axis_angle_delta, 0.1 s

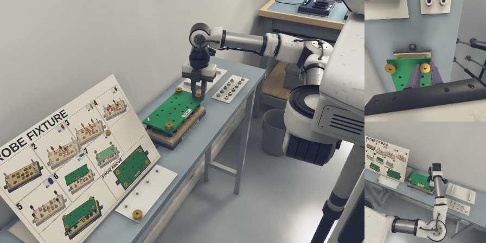R 652 -231 88, 0 0 -100, -98 -19 0, 23. Base. Camera 209 619 710, 41 -68 -61, -86 -51 -1

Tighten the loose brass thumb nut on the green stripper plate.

position: -0.1 0.0 0.1; rotation: 0.00 0.00 -1.00 27.5; gripper: 0.0
